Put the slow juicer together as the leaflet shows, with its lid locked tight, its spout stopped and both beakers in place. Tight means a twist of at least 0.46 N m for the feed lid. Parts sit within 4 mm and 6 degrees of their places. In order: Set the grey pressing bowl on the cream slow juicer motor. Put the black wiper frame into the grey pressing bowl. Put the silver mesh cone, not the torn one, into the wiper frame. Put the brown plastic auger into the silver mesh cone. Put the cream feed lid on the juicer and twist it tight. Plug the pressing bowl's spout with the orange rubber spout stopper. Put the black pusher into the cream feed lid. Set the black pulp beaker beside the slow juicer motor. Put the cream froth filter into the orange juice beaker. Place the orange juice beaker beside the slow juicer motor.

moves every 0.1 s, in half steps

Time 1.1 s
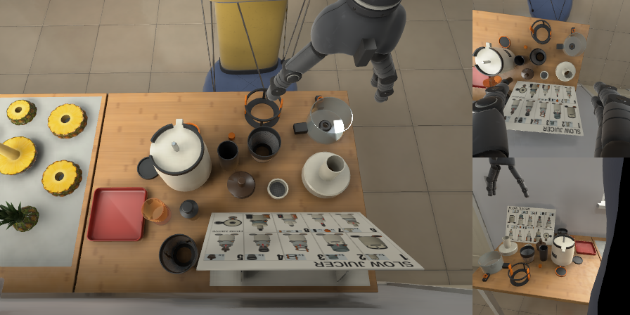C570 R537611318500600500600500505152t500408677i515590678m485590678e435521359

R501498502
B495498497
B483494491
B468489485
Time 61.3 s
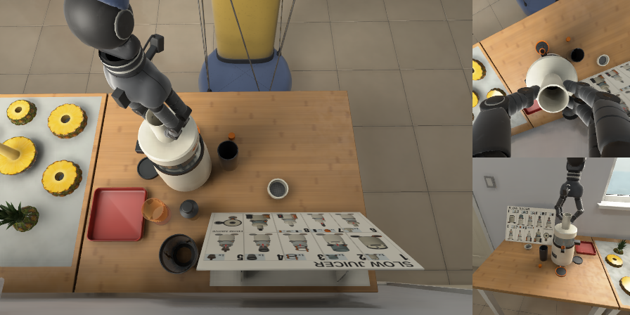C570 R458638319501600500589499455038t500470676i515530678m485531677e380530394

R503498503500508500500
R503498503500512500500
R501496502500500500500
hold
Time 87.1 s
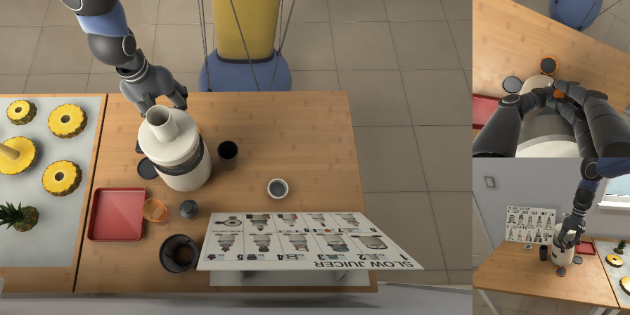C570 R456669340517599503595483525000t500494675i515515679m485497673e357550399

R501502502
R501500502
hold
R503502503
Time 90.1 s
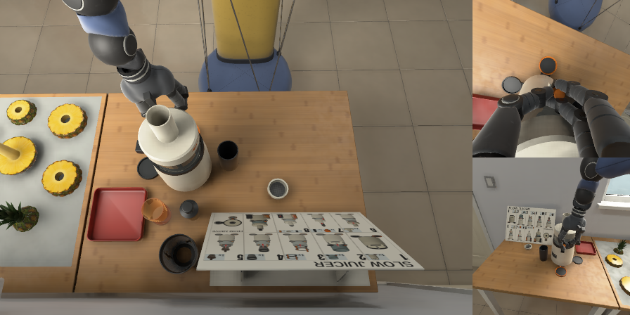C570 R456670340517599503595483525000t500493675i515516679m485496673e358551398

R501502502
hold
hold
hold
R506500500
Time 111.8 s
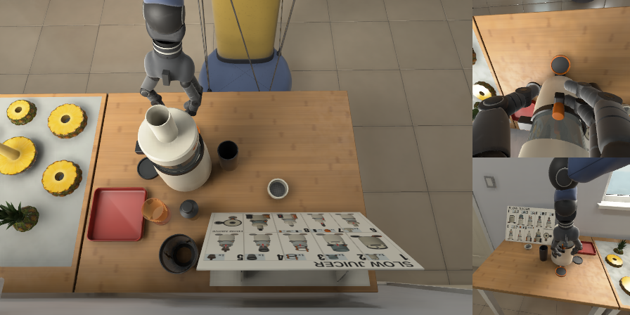C570 R456674347488597480599511493046t500465677i515533678m485534678e376537391

hold
Rm500497500
Rm500496500
R501496502
R510488509m500495499
R518478517m500495499
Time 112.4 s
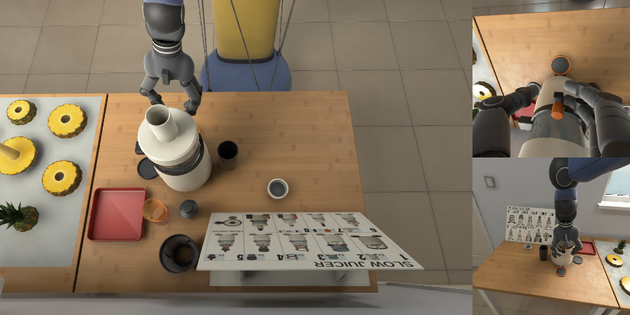C570 R456673348488597480599511493045t500465677i515533678m485534679e376537391

R520456524e510470515
R520436524m500501500e505458526
R531420517502492501500e505456528
R545418504504484499500t500499499i500501500m500503500e510462524
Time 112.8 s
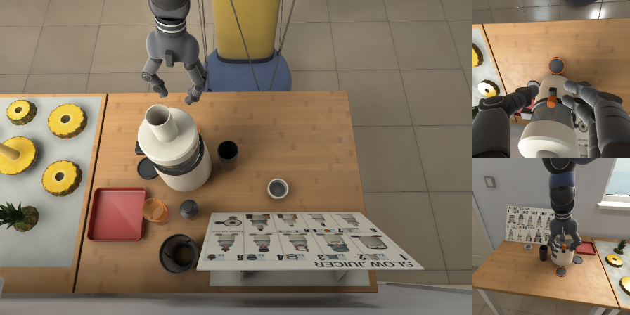C570 R461662352488597479599511494044t500465677i515533678m485531678e379529395

R564430479507478498500e526472505
R579444456507474496500t500499500m500502500e540480490
R587460441507472498500
R585468434507474498500i500501500m500501500
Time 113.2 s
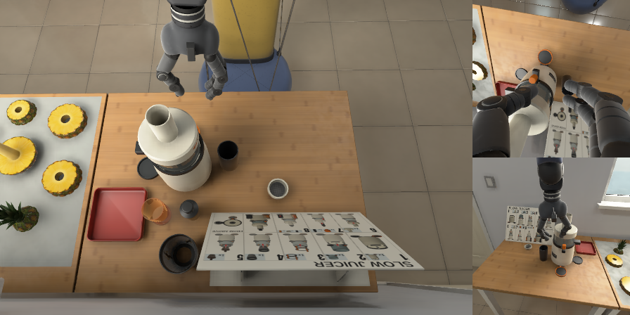C570 R475650344493598482599509513047t500464677i515534678m485534678e388523394

R579472427507472498500
R565476414505472497500t500499500i500501500m500501500e555506468
R544488402505470497500e548512468
R523504394507470498500i500501500m500501500e539524465
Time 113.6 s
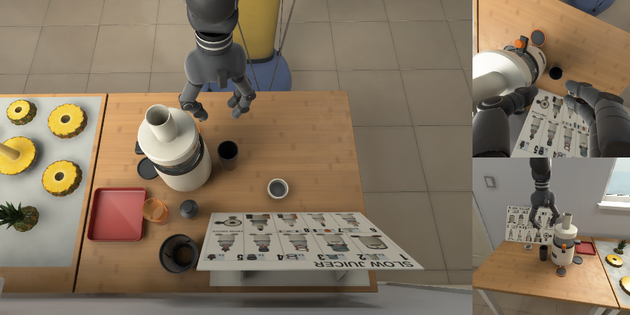C570 R489646326497599487594507533048t500464677i515535678m485535678e400523387

R497520393507470498500e526534466
R475530395504470499500t500499500i500501500m500501500e519536468
R458534405504472499500e510536472
R450536413504474499500t500499500i500501500m500501500e504540472
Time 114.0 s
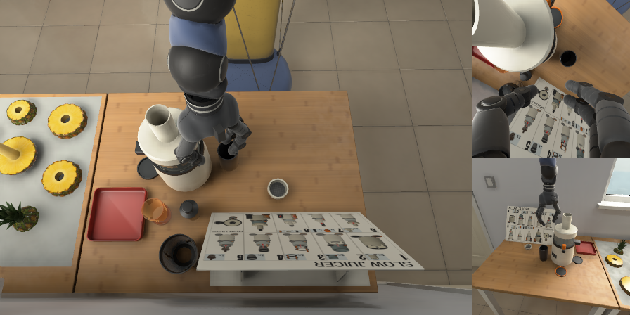C570 R486651306500600492586504551050t500463677i515535678m485535678e406530380

R441544421504474501500m500501500e489562466
R435552428504474501500t500499500i500501500m500501500e487570463
R437568443504474501500m500501500e482582462
R442576457503474503500e487576465
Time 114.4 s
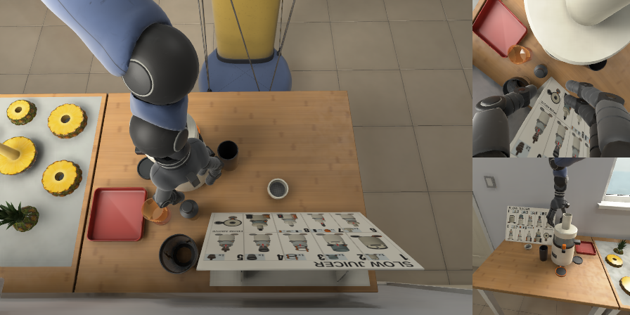C570 R472663289502600498573500568051t500462677i515536678m485536678e404542373

R456580473503480503500e492572469
R471572484501486502500e489572472
R488554492e489562478
R497536497
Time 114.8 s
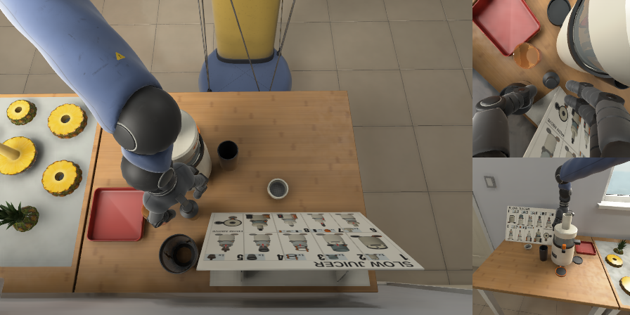C570 R464678285501600501565499576052t500462677i515536678m485536678e401556368

R502516501
hold
hold
hold
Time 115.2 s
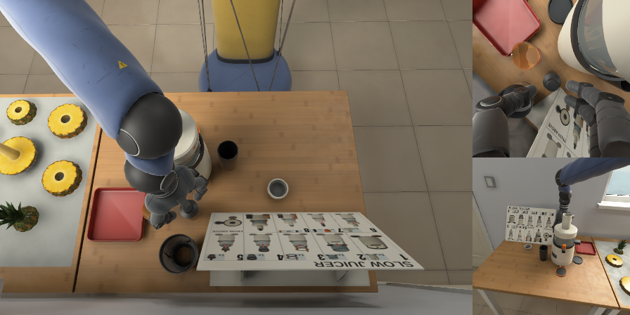C570 R464680284501600500565499576052t500462677i515536678m485536678e401557368

R504510499
R509524498
R511540497
R509546498
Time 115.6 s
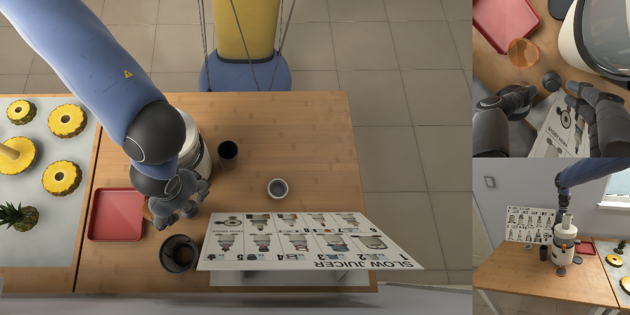C570 R466685284501600500565499576052t500462677i515536678m485536678e402561366

R504542501
R501526502
R501512502
hold
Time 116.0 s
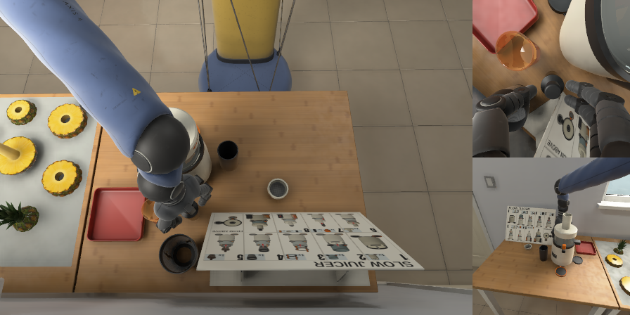C570 R466692283501600500565499576052t500462677i515536678m485536678e402565365

hold
Rt500504500i500496500m500496500
Rt500512500i500488500m500488500
Rt500512500
Rt500512500i500488500m500488500
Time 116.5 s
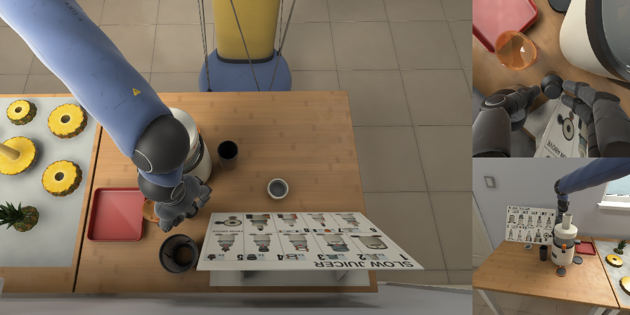C570 R466692283501600500565499576039t500469677i515530678m485530678e402565365

Rt500512500i500488500m500488500
Rt500511500i500488500m500488500
Rt500502499i500498499m500499499
Rt500505496i500495497m500500498
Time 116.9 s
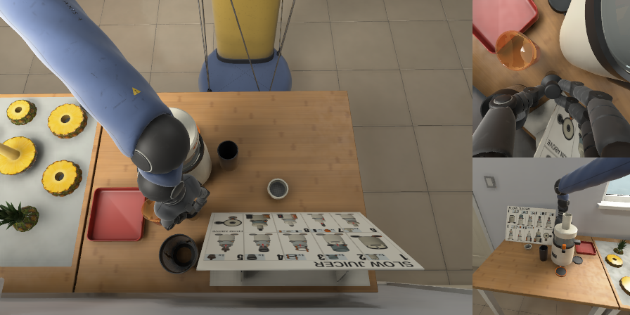C570 R466692283501600500565500576019t500478678i515522680m485517678e402565365

Rt500511494i500491495m500498497
Rt500512495i500490496m500495498
Rt500512496i500487496m500494498
hold
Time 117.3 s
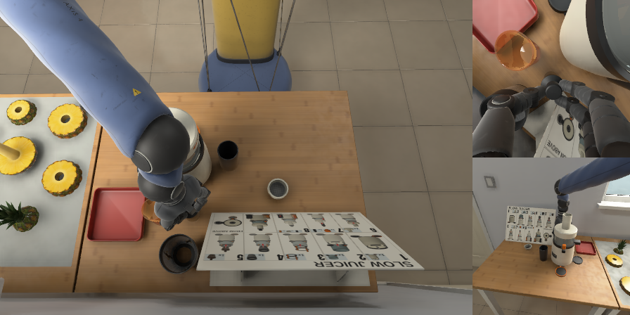C570 R466692283501600500565499576018t500480675i515523678m485517676e402565365

Rt500509497i500488496m500496499
Rt500506498i500490497m500498500
hold
R501494502
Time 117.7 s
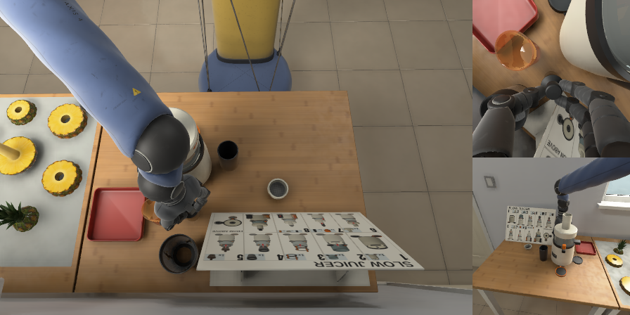C570 R466692283501600500565500576018t500480676i515523678m485517677e402565365

R501478504
R500454506500502500500
R504422509500510500500e501460513
R505398512500516500500
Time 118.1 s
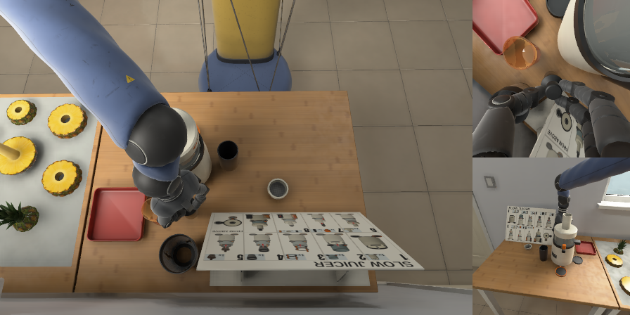C570 R466684284501600500567499574018t500480676i515523678m485517677e401560367

R503380513500520500500t500508498i500489497m500497499
R500380515502522501500t500509497i500488496m500496498
R502380515502524501500t500510496i500487496m500495498e506446522
R504382516502524501500t500511496e512440524
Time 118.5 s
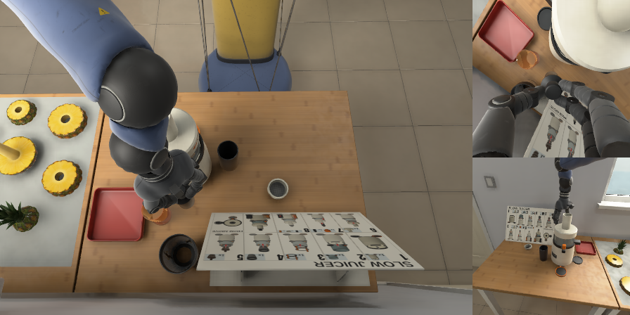C570 R466660287501600499578499562018t500480676i515523678m485516676e399548372

R505384518502528501500t500512496i500486496m500495499e520428531
R503388519502532501500i500486495e520432531
R503390519501532502500e524430534
R503388519502532501500e525428536
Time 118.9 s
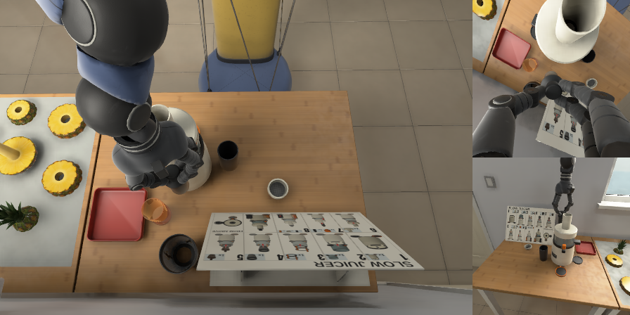C570 R466637290501600499590499544017t500480676i515523678m485516677e402532380

R501386525500530500500e527422543
R495386532502528501500t500510496e522426548
R494388542502528501500t500509497i500488496m500497499e513434549
R494396550502528501500t500510496i500487495m500496498e509432557
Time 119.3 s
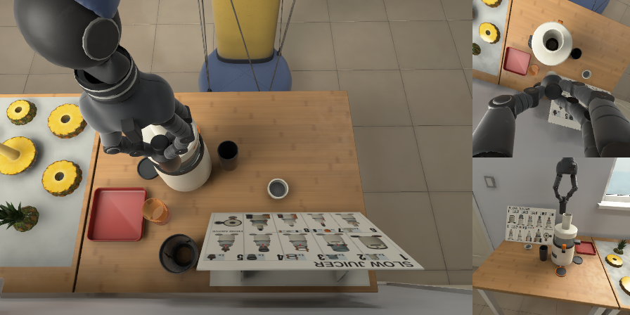C570 R466614296501600500597499524017t500480676i515523678m485516677e405516391

R486416565501528502500t500512496i500486495m500495498e490444557
R479438575501526502500e475450561
R474476580500524500500e457466558
R475506576502520501500e446488543
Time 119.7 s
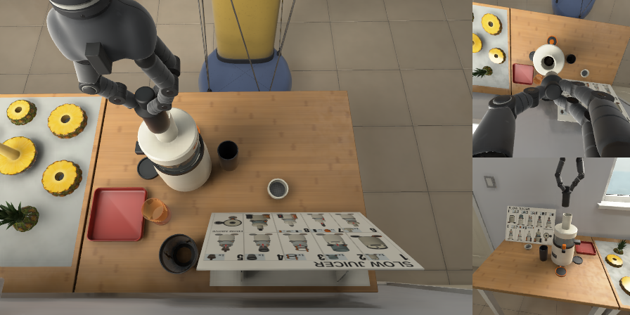C570 R462601311500600499600500505017t500480676i515522678m485516676e399504405

R481524553502514499500e454510516
R491524524
R498516508502502501500
Rt500507497i500489496m500498499
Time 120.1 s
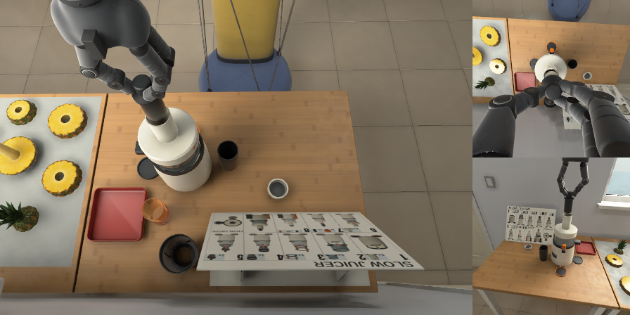C570 R458606318501600500600499499017t500480676i515522678m485516676e393506408

hold
hold
R497508503501500498500i500489497
R496522501501500496500
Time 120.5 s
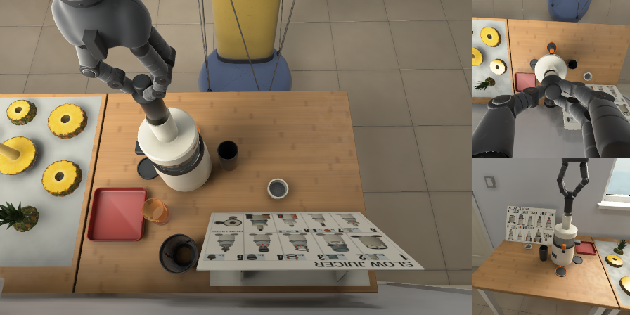C570 R458606318501600500600499499018t500479676i515522678m485516676e392506408

R496538501
R499544504
R503546505
R505544504e488522482
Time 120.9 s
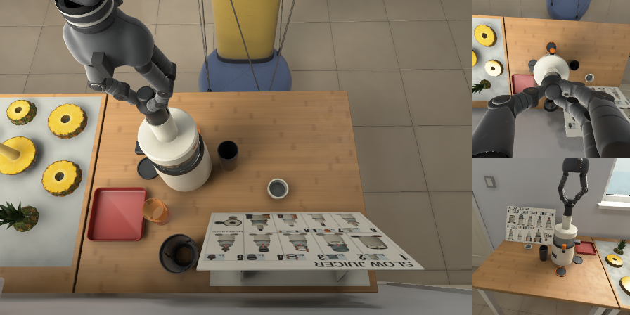C570 R458616318502600501600498499018t500479676i515522678m485516676e388511405

R505536504e492518485
R503528503t500509497i500489496e493518488
R501520502t500508497e493516490
R501516502
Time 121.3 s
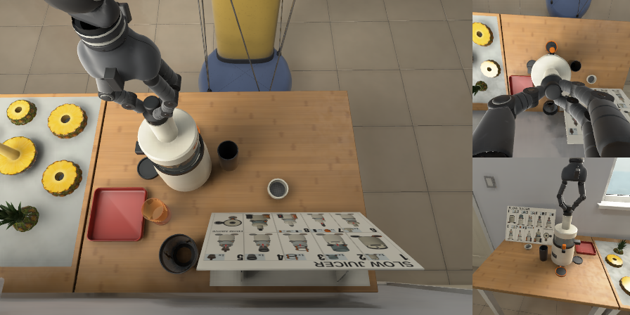C570 R458623318502600501600498499018t500479676i515522678m485516676e387514403

R501512502
R501510502
R501504502
R501500502
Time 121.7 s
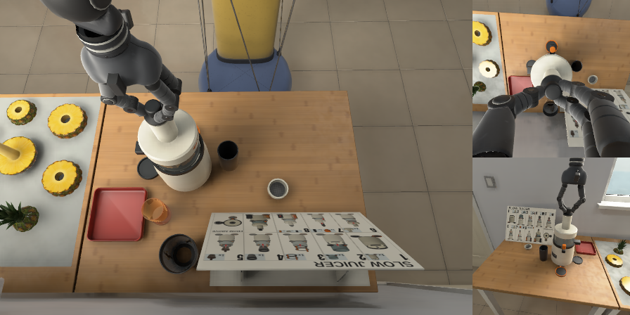C570 R458625318502600500600498499018t500479676i515522678m485516676e386515402

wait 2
Rt500504499i500495499m500499500
Rt500499500i500499500m500499500
Rt500498500i500501500m500502500
Rt500497500i500503500m500503500
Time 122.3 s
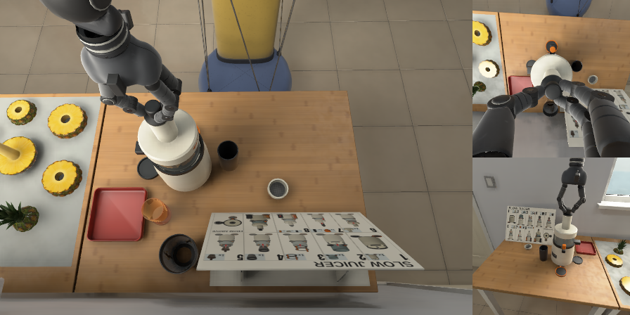C570 R458626318502600500600498499020t500477677i515523679m485516676e386515402

Rt500497500i500504500m500505500
Rt500492500i500508500m500511501
Rt500491500i500509500m500513501
R503498503t500492500i500506499
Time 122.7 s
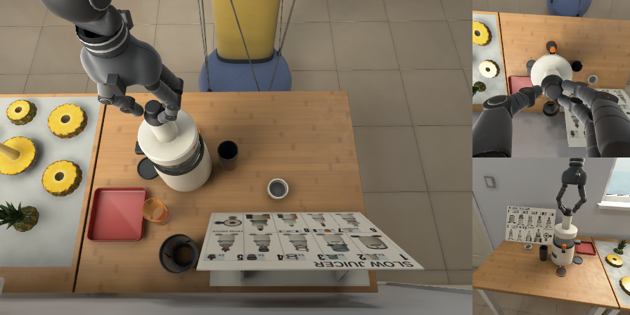C570 R457626318502600500600498499035t500470677i515530679m485526677e386515402

hold
hold
hold
hold
R501478502
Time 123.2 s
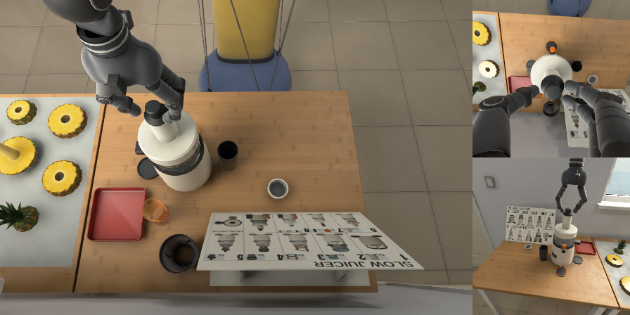C570 R458626318502600500600498499044t500466677i515533678m485532678e386515402

R503458503t500499500m500502500
R514442508498506499500
R527442516498512501500t500496500i500503500m500504500e515476514
R552460523496518501500t500497500e524482505
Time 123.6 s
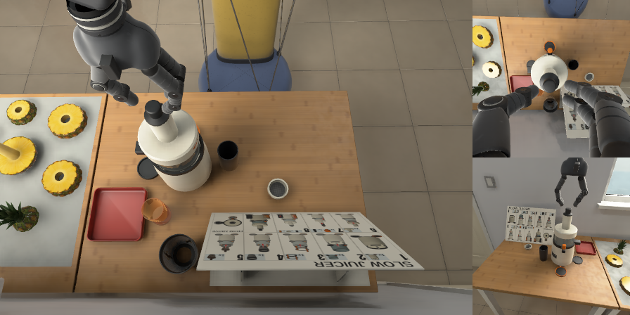C570 R460616319502600499600498494046t500465677i515533678m485534678e388511405

R575488527493524502500t500496500i500504500m500504500e528494489
R586524528493530502500t500496500i500504500m500504500e528512473
R582552525491534502500t500496500i500504500m500504500e528524460
R569580519493532502500t500495500i500505500m500505500e525536449
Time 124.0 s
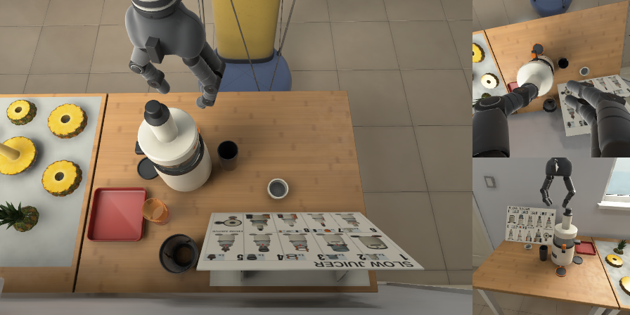C570 R476620324500600494597499474056t500460677i515538678m485538678e394512401

R555594511493530502500i500504500e526544443
R545606504493532502500t500494500i500506500m500506500e529550440
R537608502491534504500t500496500e533554441
R533608501491534504500t500494500i500506500m500506500e538556440
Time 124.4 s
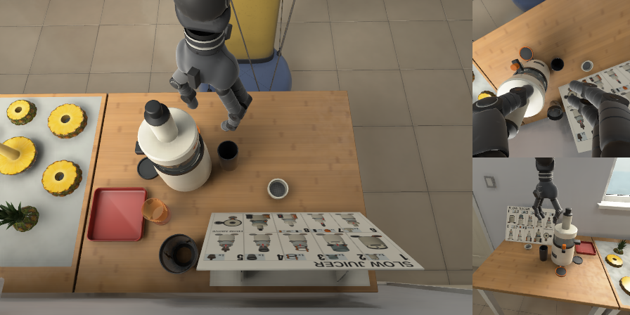C570 R485641324495599489588500452067t500454677i515544678m485544678e402520389

R529612500493532504500e541560441
R526612497493530504500t500495500i500505500m500505500e543562442
R521610498493526504500e543566443
R513600499495522503500t500496500i500504500m500504500e532562451
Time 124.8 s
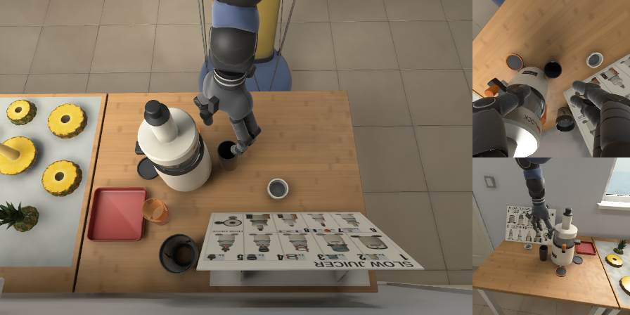C570 R490665323489598487575500434077t500449677i515549678m485549678e411532377

R506588502497516503500e526558459
R503562503498508501500e514544473
R503538503e505530483
R501516502498500499500
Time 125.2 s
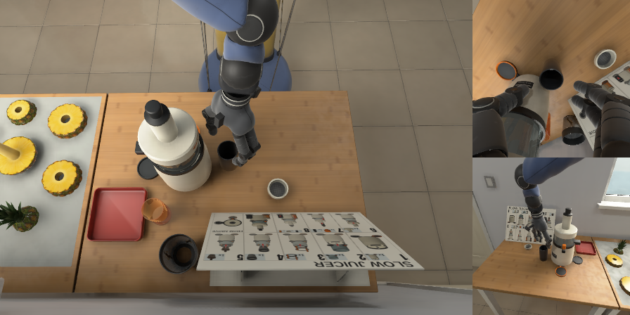C570 R491679323486598487570500428081t500447677i515551678m485551678e415541371

R501504502
hold
hold
R503510503
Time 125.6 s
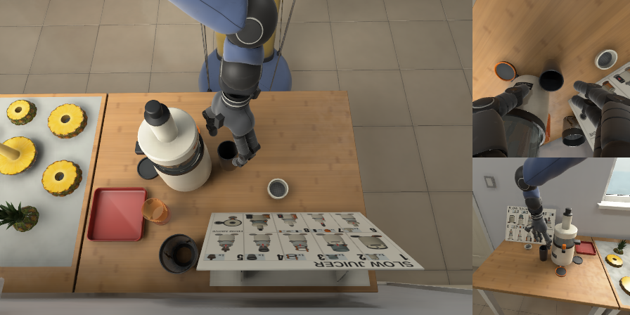C570 R491680323486598486570500428082t500447677i515551678m485551678e415541370

R503524505
R502540507
R500546506e504532485
R501540504e506526487
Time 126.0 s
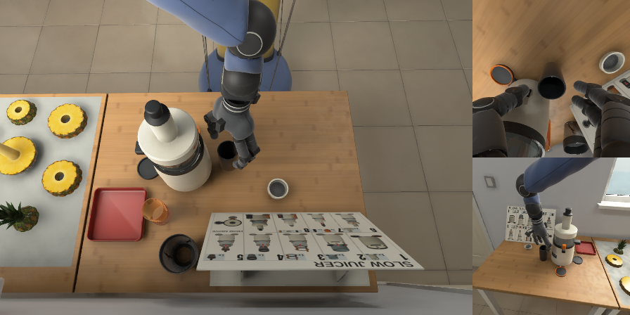C570 R491688324486598486570500428082t500447677i515551678m485551678e416546368

R501526504
R501510502
R501502502
hold
Rt500508500i500491500m500491500
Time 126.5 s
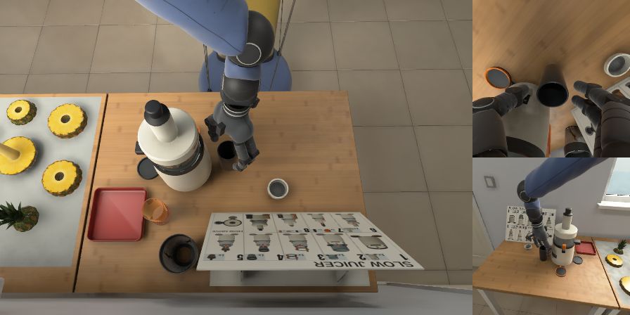C570 R491692324486598486570500429082t500447677i515551678m485551678e417549367

Rt500512500i500488500m500488500
Rt500512500i500488500m500488500
Rt500512500i500488500m500488500
Rt500512500i500488500m500488500
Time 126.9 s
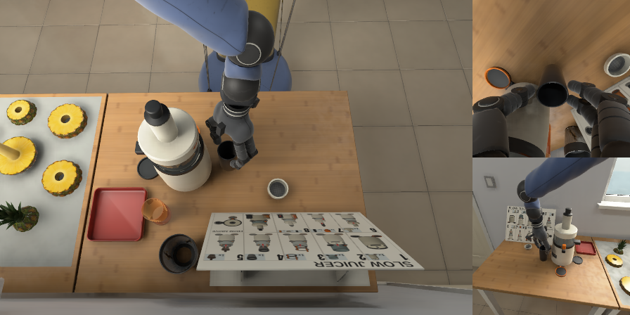C570 R491692324486598486570500429057t500460677i515539678m485539678e417549367

Rt500512500i500488500m500489500
Rt500502499i500500499m500499500
Rt500507497i500497498m500496498
Rt500513495i500492497m500492497
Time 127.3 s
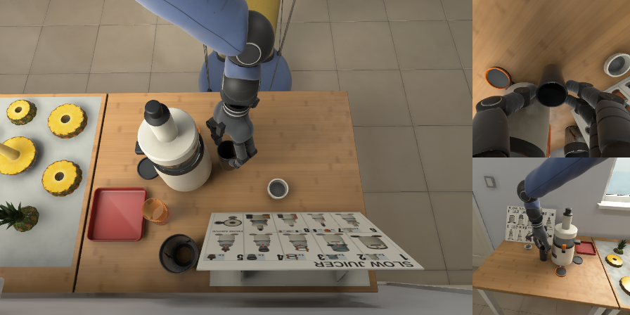C570 R491692324486598486570500429051t500463676i515536678m485536678e417549367

hold
Rt500514497i500489498m500489498
Rt500513497
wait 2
R501480504
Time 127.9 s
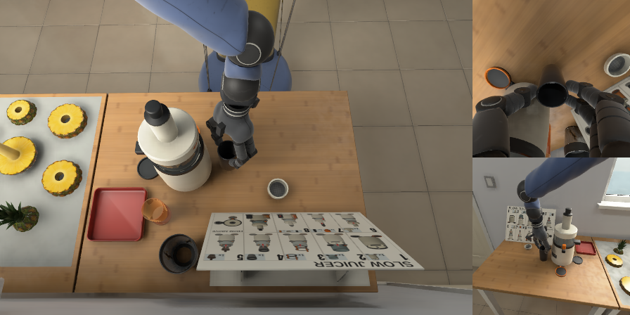C570 R491692324486598486570500429049t500464676i515535677m485536678e417549367

R499460512500494500500
R491438533500476500500
R480428557500456500500e448442544
R465428571500446500500
